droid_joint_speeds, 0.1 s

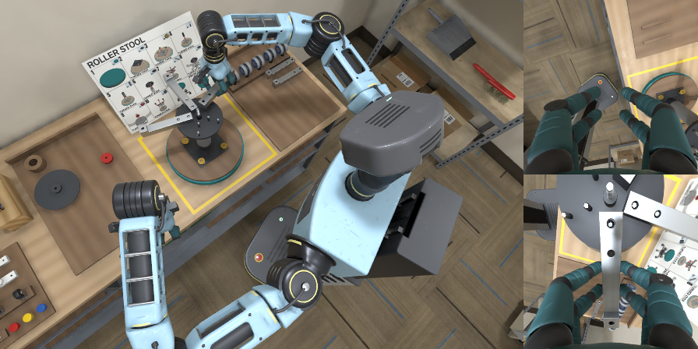R joints 98 34 -88 79 -85 98 -132, 542 -166 1078, 0 -1 -100, 100 -3 0, 17, tips 19 -16 130, 19 17 132, -19 17 131, -19 -16 131. L joints 105 69 -82 118 -75 106 15, 397 269 1127, 0 -1 -100, 80 -60 0, 26, tips 18 21 131, 19 -21 131, -19 -21 131, -19 21 131. Torso joints 731. Base. Camera 177 303 1861, 11 -34 -93, -86 -51 9

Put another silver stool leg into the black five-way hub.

[-0.03, 0.01, -0.02, 0.01, -0.02, -0.04, 0.00, 0.98, 0.000, 0.000, 0.000, 0.000, 0.000, 0.000, 0.000, 0.000, 0.000, 0.000, 0.000, 0.000, 0.00, 0.00, 0.00, 0.00, 0.00, 0.00, 0.00, 0.76, 0.000, 0.000, 0.000, 0.000, 0.000, 0.000, 0.000, 0.000, 0.000, 0.000, 0.000, 0.000, 0.000, 0.000, 0.000, 0.00]
